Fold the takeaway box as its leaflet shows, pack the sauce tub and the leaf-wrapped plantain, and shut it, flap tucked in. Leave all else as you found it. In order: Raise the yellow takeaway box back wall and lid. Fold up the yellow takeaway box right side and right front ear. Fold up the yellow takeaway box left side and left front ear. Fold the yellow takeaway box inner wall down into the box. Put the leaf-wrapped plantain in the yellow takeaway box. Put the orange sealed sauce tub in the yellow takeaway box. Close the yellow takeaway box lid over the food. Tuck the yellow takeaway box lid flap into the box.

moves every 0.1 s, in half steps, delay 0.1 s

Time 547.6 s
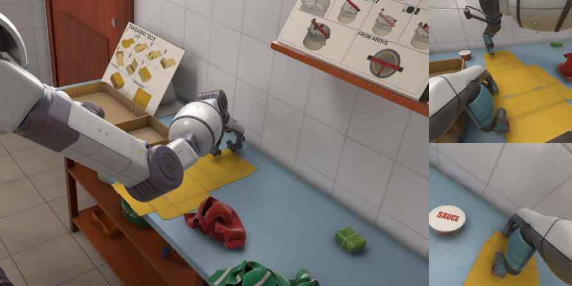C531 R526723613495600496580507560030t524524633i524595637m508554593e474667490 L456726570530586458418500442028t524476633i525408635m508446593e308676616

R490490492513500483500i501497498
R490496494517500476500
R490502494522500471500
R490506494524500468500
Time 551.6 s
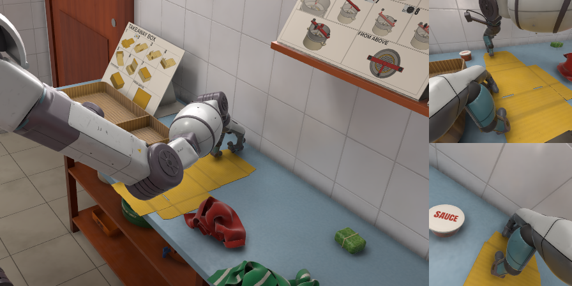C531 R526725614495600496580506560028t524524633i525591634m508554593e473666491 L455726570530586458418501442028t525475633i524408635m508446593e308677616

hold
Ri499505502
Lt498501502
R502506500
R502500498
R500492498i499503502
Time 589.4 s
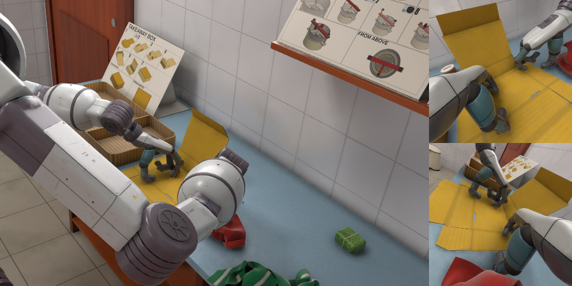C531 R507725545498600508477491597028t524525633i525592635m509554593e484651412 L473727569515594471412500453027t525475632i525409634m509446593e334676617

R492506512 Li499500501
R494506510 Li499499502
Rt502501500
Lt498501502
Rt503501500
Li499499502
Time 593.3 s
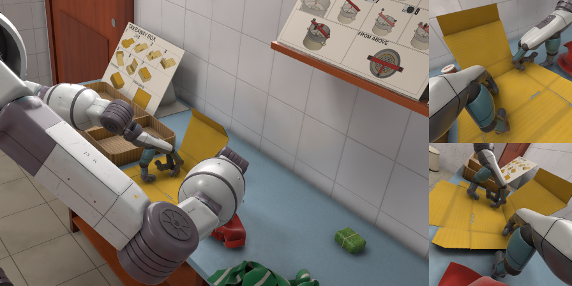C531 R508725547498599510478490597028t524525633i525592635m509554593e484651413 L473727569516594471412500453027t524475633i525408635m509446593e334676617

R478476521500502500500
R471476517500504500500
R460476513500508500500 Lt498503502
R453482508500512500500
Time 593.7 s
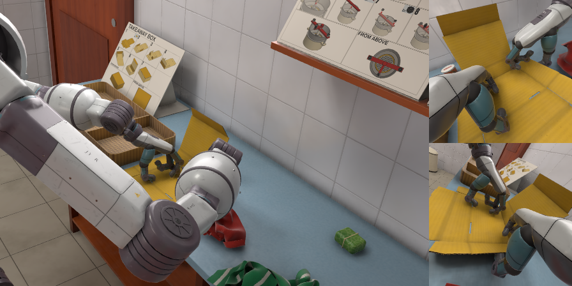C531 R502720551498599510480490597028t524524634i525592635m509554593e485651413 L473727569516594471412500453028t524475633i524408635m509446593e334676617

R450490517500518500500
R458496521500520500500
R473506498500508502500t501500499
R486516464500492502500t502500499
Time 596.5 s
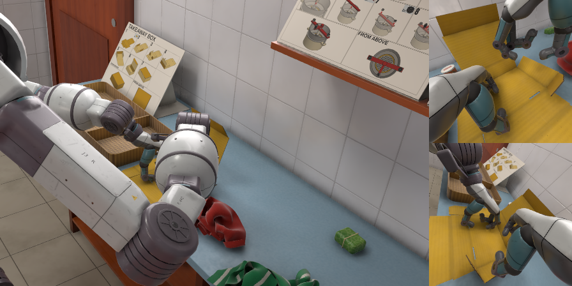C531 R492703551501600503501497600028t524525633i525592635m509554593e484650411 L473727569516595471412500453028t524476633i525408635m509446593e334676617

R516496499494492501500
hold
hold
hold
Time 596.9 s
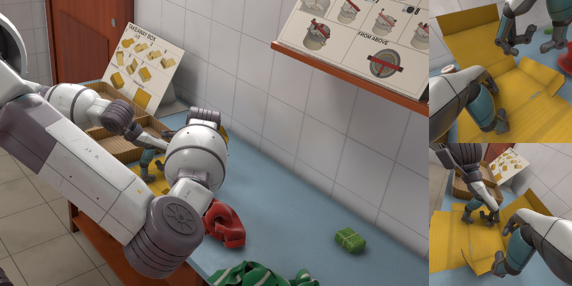C531 R495702551500600500495500600028t524525633i525592635m509554593e487648413 L473727569516594471412500453028t524476633i524408635m509446593e334676617

Rt500499502i500501503m500500501
Rt500494510i500509512m499501514 Lt500502502
Rt501480518i501523518m498513538
Rt500470518i503530515m497548556
Rt500469509i505524507m498571545
Rt497482500i505511500m499561521 Lt500501502
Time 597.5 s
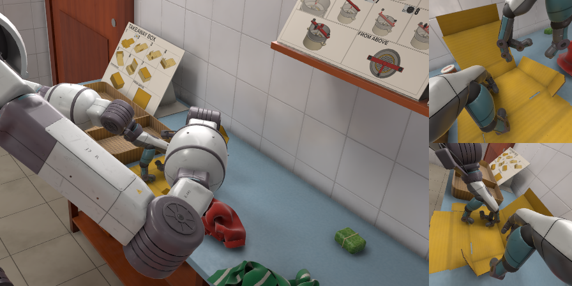C531 R495702551500600500495500600066t525506652i525616654m507568633e487648413 L473727569516594471412500453028t524476633i525408635m509446593e334676617

Rt497492498i503505499m500530504
Rm500511499
hold
hold
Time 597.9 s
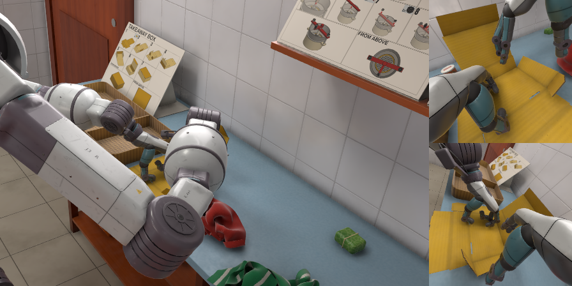C531 R495702551500600500495500600119t522487652i530627654m506628655e487648413 L473727569516594471411500453028t524475633i524408635m509446593e334676617

hold
R510504500502492502500t500503501i500497500m500496500
R520506498504484501500t500506501i500493500m500492500
R530508498504478501500t500509501i500491500m500490500
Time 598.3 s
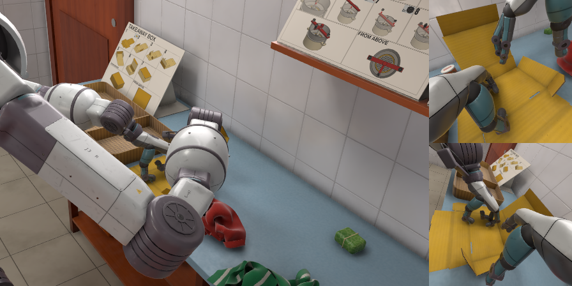C531 R496702551500600501492499600118t522488652i530624655m506628654e487648413 L473727569516594471411500454028t524475633i524408635m509446593e334676617

R530512498504474501500t500510500i500493499m500489500
R526514498504476501500t499511500i500493499m500489500
R522518497504482501500t499511500i500492500m500489500
R516524499502490502500t500511500i500490500m500489500e501500504
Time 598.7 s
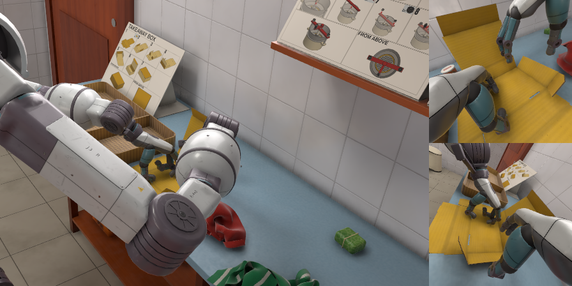C531 R501704550500600504476496597092t521501653i530614655m506614654e487647414 L473727569516594471411500453028t524475633i524408635m509446593e333676617

R510534498t500505500i500495500m500495500
R506544499t500504500i500495500m500495500
R502556498t500504500i500496500m500497500 Li499497501
R502550500m500497500
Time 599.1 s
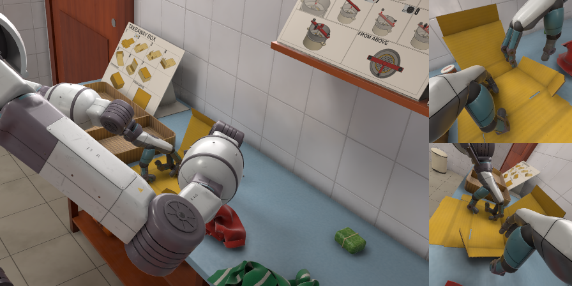C531 R503712550499600505473495596076t521509653i530606655m506605654e487648415 L473727569516594471411500453028t524475633i524408635m509446593e333676617

R498536502m500499500
R494516511494500499500t500508500i500494500m500497500
R488504519487500497500t500501500i500499500m500499500
R487496525480500494500i500501500
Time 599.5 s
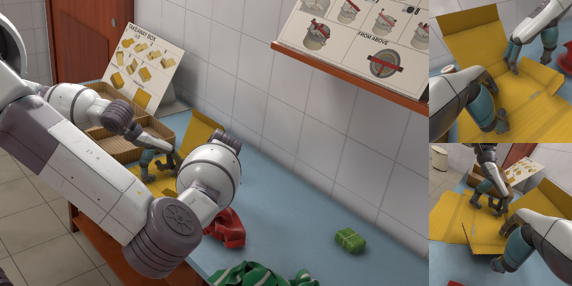C531 R501717551500600501473499596065t521516653i530600655m506602654e486651418 L473727569515595471411500453028t524475633i524408635m509446593e334676617

R486500521476500493500m500501500 Lt500502502
R492504518474500491500
R496512511472500492500 Li499498502
R499514506474500493500
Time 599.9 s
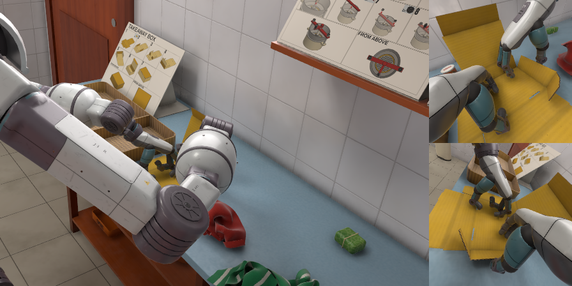C531 R499718553504599486473514595070t521513653i530603655m506603654e489651426 L473727569515595471411500454028t524475633i524408635m509446593e334676617

R501512504480500494500 Lt501503502
R502516500
Li499498501
hold
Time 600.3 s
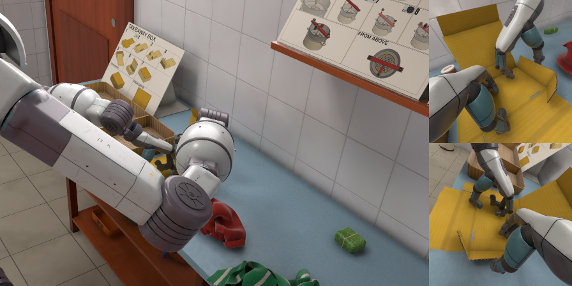C531 R499717555507597477473524593069t521512653i530601654m506603654e491651433 L473727569516594471411501454028t525475633i525408635m509446593e334676617

Ri500503501
hold
L500508500
Ri500504500 L500488500t500503501e502494508
R505518493 L498472502502504500500e501484516
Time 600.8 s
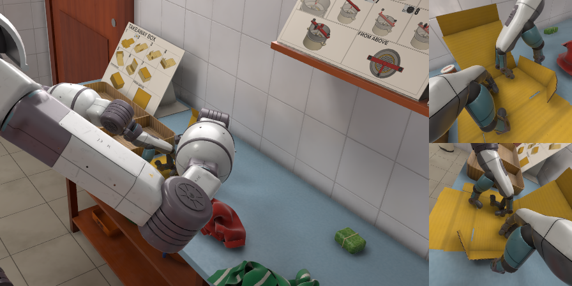C531 R499717554506597478473523594069t521513653i530601655m506603654e491651433 L473727569515595471411500454028t525475634i524408635m509446593e334676617

R506518489 L499466506506512499500t499500500i500501500e501474524
R507518484i500505501 L494474510510522498500t499498499i500502499e499466531
R508518480 L493480514512530497500e496460538
R509518477 L492484518514534497500i500501499e495454542
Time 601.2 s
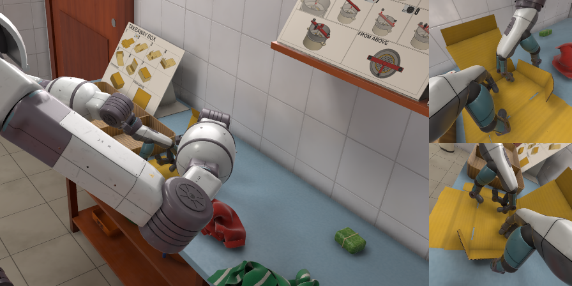C531 R499717554506597478473523593071t521513653i530604654m506603654e491650432 L472721570514595474408503461030t524477634i524407636m509446593e334671622

R511520475i499499500 L492484518514536497500
R513520475t500502500i499501500 L492488518514536497500
R513522475t500505500i499495500m500498500 L491488516514536497500
R511522475t500510500i499491501m500497500 L491488516514536497500
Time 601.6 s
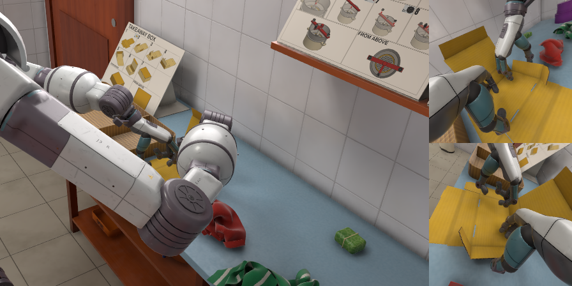C531 R501717551506597478473522594074t521513653i531612654m506603654e491649429 L470718574511598481402508485028t524476633i524408635m509446593e333662630

R513522475t501513499i499485500m500496499 L491488516514536497500
R512520473t500496500i499488501m500502500 L491490516514536499500
R511520473t500491500i499488500 L491490516514534499500
R509518476i499491501 L491490516512534497500e507446531
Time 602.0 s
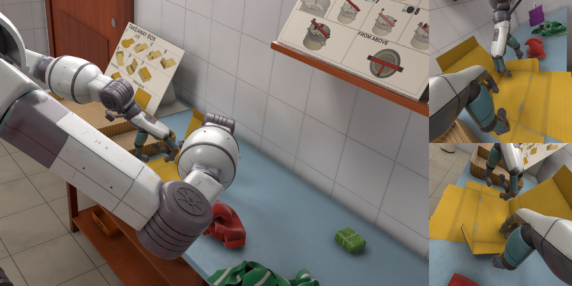C531 R502717548506598479473522594061t522523653i530608654m506600654e490649426 L467715577510599489401511511028t524476633i524408635m509446593e333653636

R509518476t500496500i499491500 L491492514512534497500
R508518480i499492500 L493496514510526498500
R505518487 L497504507504514501500
R503516493 L500510502500506502500
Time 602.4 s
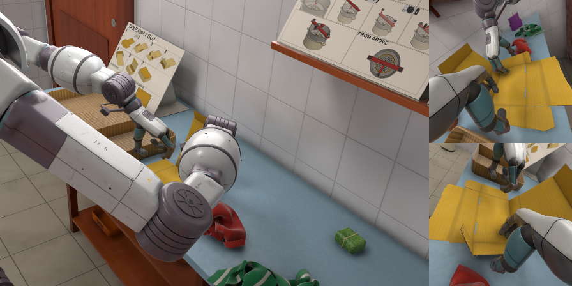C531 R504717545506597478473523594069t521513653i529601654m506603654e490648424 L466713580511599496406511533028t524476633i524408635m509446593e334644641

R502516498i500497501 L502514500
R500516498i500498501 L502512500
Ri500500501 L502508500
Ri500502501
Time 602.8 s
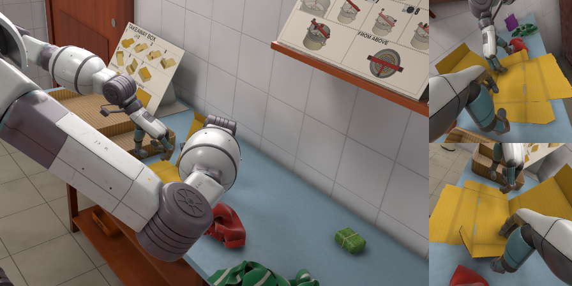C531 R503718545507597477473524594067t521513653i529598654m506602654e490648425 L465715580510599496407511536028t524476633i524408635m509446593e334644641

Ri501503501
Ri501504501
Ri501505500
Ri501506500
Ri501507500
Ri501507500 L502504502
Ri501508500
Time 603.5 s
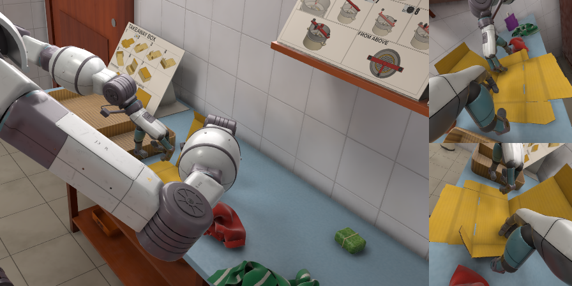C531 R504717545507597477474524593068t521513653i530599654m506603654e490648425 L465715580510599496407511536028t524476633i524408635m509446593e335644641

Ri501509500
Rm500499501
Ri501510501
L500502502500498500500
Ri501511501 L501502506500492500500
Ri500512500 L502502510500482500500
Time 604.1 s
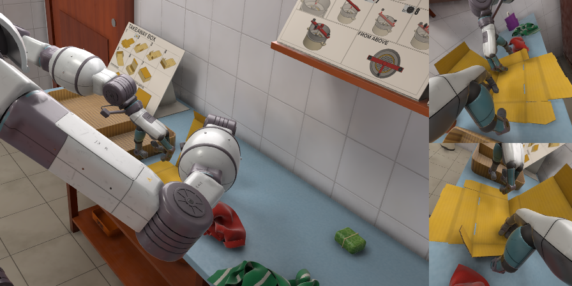C531 R504717545507597477474524593068t521513653i530600655m506603655e490648424 L466716581510599496407511535028t524476633i524408635m509446593e334644641

L501504514500474500500
Ri500513500 L501504516500468500500
L500506518500464500500
Ri501514500 L502506518502464500500
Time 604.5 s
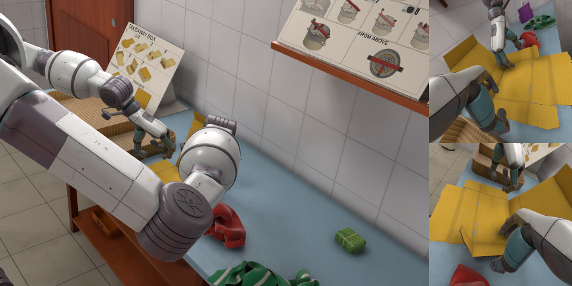C531 R504717545507597477474524593068t521513653i530600655m506603655e490648424 L466716583510599498402511517028t524476633i524408635m509446593e331649639

L500510518502464500500
Ri501515500 L500510518502464500500
R502514500 L498518519502462500500
R504512501496498499500i501515499m500500499 L496524517502464500500e492538473
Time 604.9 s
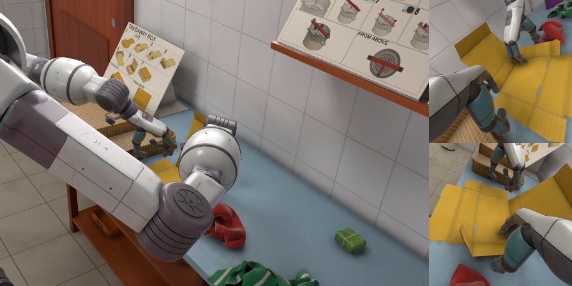C531 R504717545507597477474524593068t521513653i530601655m506603655e490648424 L465717587510599500401510492028t524476633i524408635m509446593e329656634

R507508503496496499500i500515499 L495534513502468500500e494536475
R509504504i500515499 L495538513502476500500
Rm500501500 L497538507502486500500
L502530502502496500500
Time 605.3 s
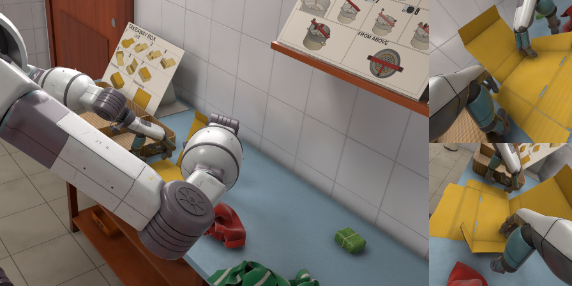C531 R505717545507597476472525593073t521513653i531609654m506603654e491648425 L464724590510599503405510472028t524476633i524408635m509446593e327664629

Ri499504500 L508518490500510500500
Ri499502500 L511510483500524500500
R500508500i499501500 L512506481500532500500
R500508500i499499500 L514508479500536500500
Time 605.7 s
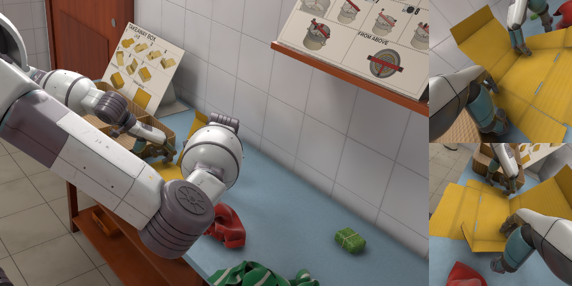C531 R505717545508597476472525593074t521513653i530611654m506603654e491647426 L465726588511599502402511481028t522475633i524408635m509446593e328664629

Ri499498500 L511508477500538502500t503500501
Ri499497500 L507508478500538502500e520458526
Ri499496500 L504508481498538500500
Ri499495500 L502508481498540500500t503501501
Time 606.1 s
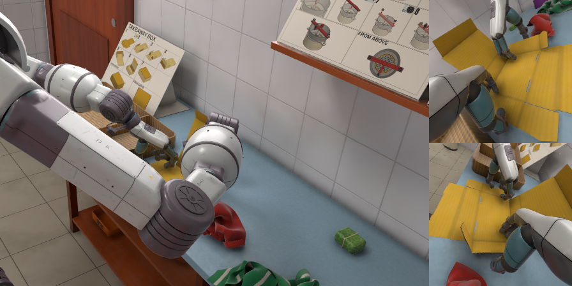C531 R505717545508597476472525593073t521513653i530609654m506603654e491648426 L467726584510600501401510507027t524475633i524408635m509446593e332657633

Ri500495500 L500508482498540502500
Ri500495500 L499508484498536502500
R502510498i501496500 L498506490498522500500
R502516498i501496500 L496504499t501502501
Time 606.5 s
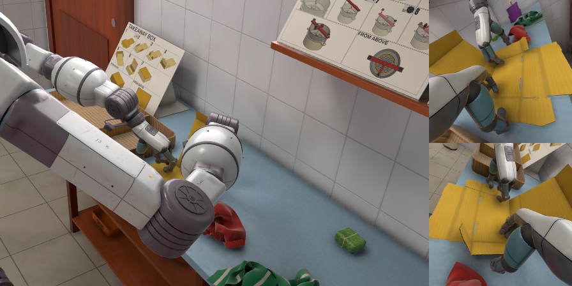C531 R505717545508597476472525593071t521513653i529604654m506603654e491647426 L467726580508600498406508532027t525475633i524408635m509446593e337648638

R501518496i500497501 L496502501498502500500t501502502
R501518496 L497502503
R501518494
Lt500502501
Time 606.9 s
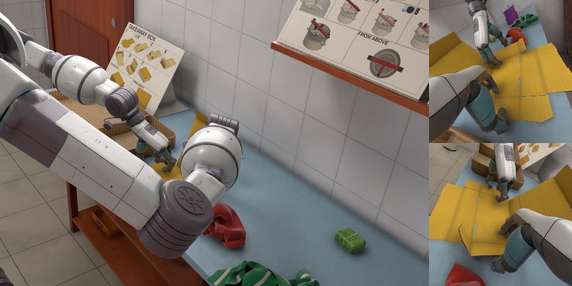C531 R505717546507597477472524593069t521513653i529601655m506603654e491648426 L467726580508600498406509534028t526475634i524408635m509446593e338646639

Lt499502500
Ri501501500
hold
R503514493 L500502500t499501501
R503510493i501502501 L500498500
R501504494 L500492502t499501501
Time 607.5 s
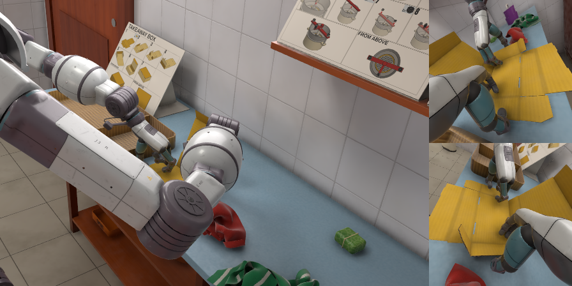C531 R505717546507597478472523593069t521513653i529602654m506603654e490648426 L467726580508600497406509534028t525476633i524408635m509446593e338646639

R501496496 L500486502t499501500
R500492500498492500500e507490503 L502484500t499500499
R497494505505482503500e505492503 Lt500499499
R494500510511476506500
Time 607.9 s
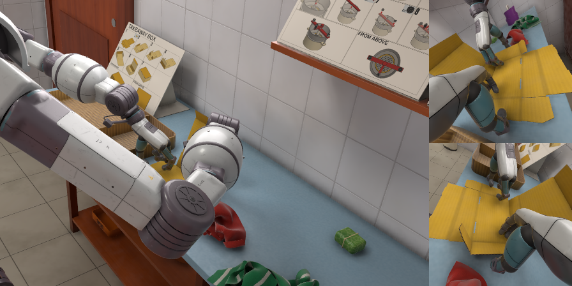C531 R505716545507597477471524592070t521513653i530603655m506603654e491647426 L467724580508600497406509534029t524476634i524408635m509446593e337645640

R492508512514474507500
R494510511514474507500
R496512511511478506500
R497516507509484504500
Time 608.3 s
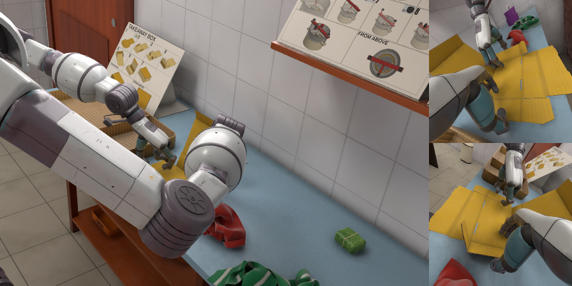C531 R504717548507599487454515587070t521513653i530603655m506603654e491648426 L467723580508600497406509534028t524475633i524408635m509446593e337645640

R497520505
R501520496
R505516485i499500499
R509516474
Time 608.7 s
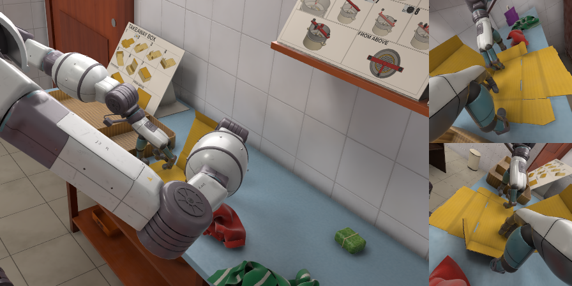C531 R504719550506600492447510584070t521513653i531602655m506603654e490649427 L467723580508600497406509534028t524475633i524408635m509446593e337645640

R510516469
R510514471
R507514478i500493501
R507514484i501491501
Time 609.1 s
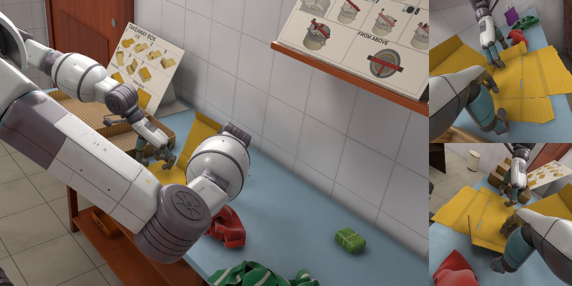C531 R505719546505600493448508585073t521513653i529609654m506603654e489649423 L467723580508600497406509534028t524475633i524408635m509446593e337645640

Ri501489501
Ri501488500
Ri501489500
hold
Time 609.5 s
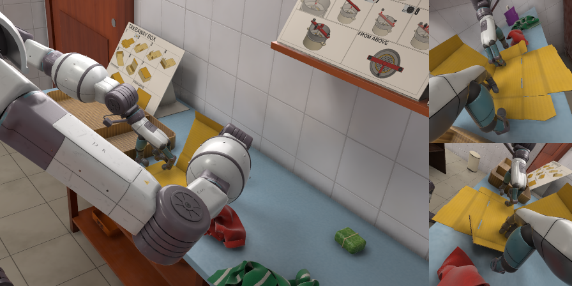C531 R505719545504600494448508585071t521513653i530606654m506603654e489648422 L467723580508600497406509534028t524475633i524408635m509446593e337645640

Ri500492500
hold
hold
R503510493i500494501 L501500504500494500500
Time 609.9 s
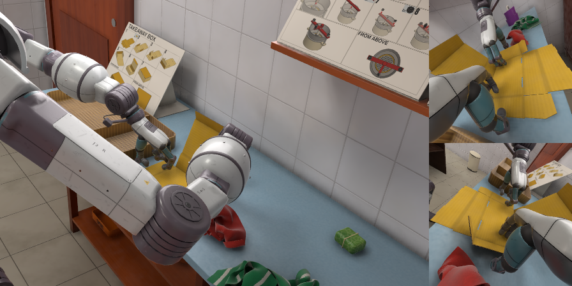C531 R505719544505600493447508585069t521513653i530602654m506603654e489648422 L467723580508600497406509534028t524475633i524408635m509446593e337645640

R505508493i500495501 L500502510500484500500
R505506495 L497502515500476500500
R505504497 L498502517500470500500
R504500499i500496500 L498502519500468500500
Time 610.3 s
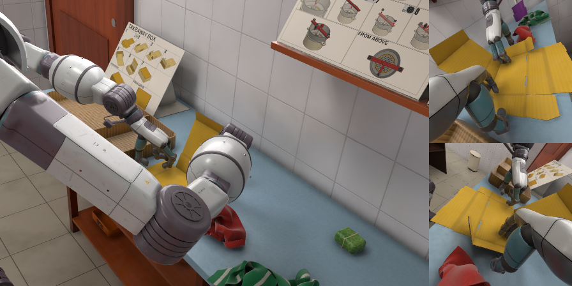C531 R506719544505600493447509585069t521513653i530600655m506603654e489648422 L466724582508600498403509522028t524475633i524408635m509446593e335648639

R504496499 L498504519500468500500e482528485
R504494501i500500499 L498508517502472500500
R502494502i500504499 L497512513502478500500
Ri500505500 L497518507502486500500
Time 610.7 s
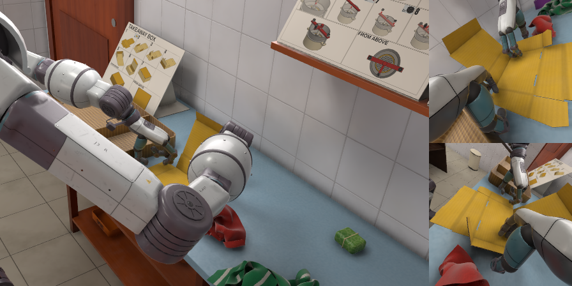C531 R507718544506599491448510584067t521513653i530598655m506603654e490648423 L466725586508600500400508502028t524475633i524408635m509446593e331654636

L500520502502496500500
Ri500502500 L505516493500512500500
L508508488500526500500
R502502500 L509508484500532500500
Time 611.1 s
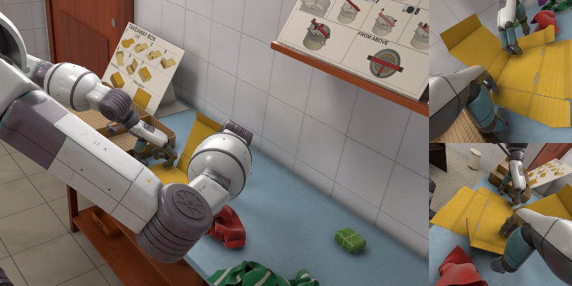C531 R506717544506599491448511584070t521513653i530602655m506603654e490648423 L466727586508600500400508503028t524475633i524408635m509446593e331656634

L509506484500532500500
L509506484500528498500
L509506484498526498500t501501501e528470514
L507506486498520500500
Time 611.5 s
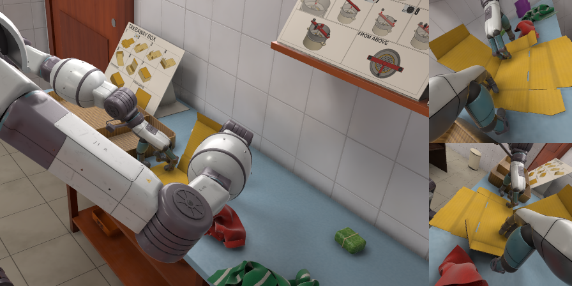C531 R507717544506599491448511584070t521513653i530603654m506603654e490648423 L468727583509600499403509524027t523475632i524408635m509446593e336650638

L506506490498514500500t502501502
hold
hold
hold
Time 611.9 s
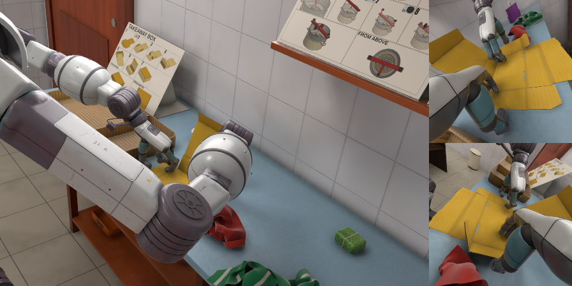C531 R507717544506599491448511584070t521513653i530603654m506603654e490648423 L469727581508600498406508532028t523475633i524408635m509446593e339646639

hold
Lt502501501
R500500500
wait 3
R502502500498510500500 Lt503501501
R502504502496520499500
R503506503493528495500
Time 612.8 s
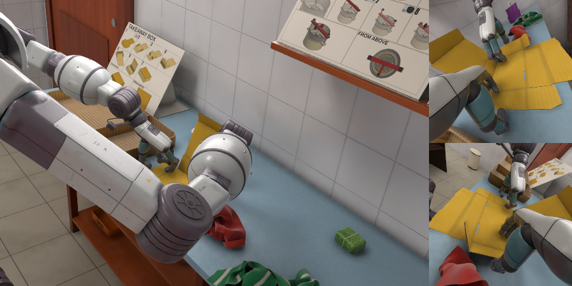C531 R506717544506599490449511586070t521513653i530603654m506603654e490648423 L469727581508600497406508532028t524475633i524408635m509446593e340646640

R501506506490528494500
R501506506489520494500e506494509 L500508498
R499508504487510495500
R497510505487504495500 L500510498500498498500
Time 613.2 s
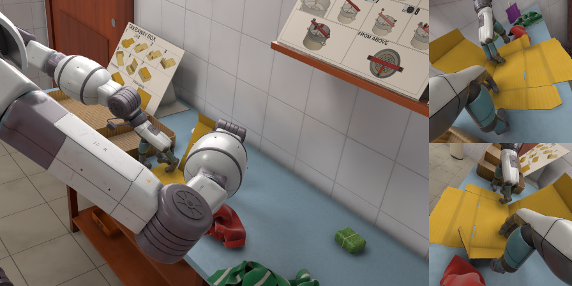C531 R507718545506598483465518592069t521513653i531602654m506603654e490647423 L469727581508600497406508532028t524475633i524408635m509446593e340646640

R497512505489502494500i499502500 L501510496500496498500
R498514502491500496500i499504501 L503510493
Rm500501501 L506510490
Ri499507501 L508510490
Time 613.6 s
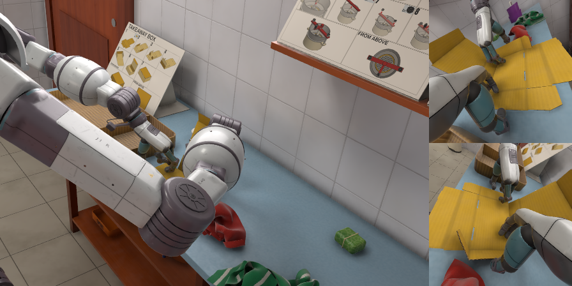C531 R506718546508597477468524592067t521513653i530599654m506602654e492647427 L469727581508600498405509530028t523475633i524408635m509446593e339646639

Ri499508501
Ri499510501 L507510492
Rm500502501 Lt504500500
Ri500511500
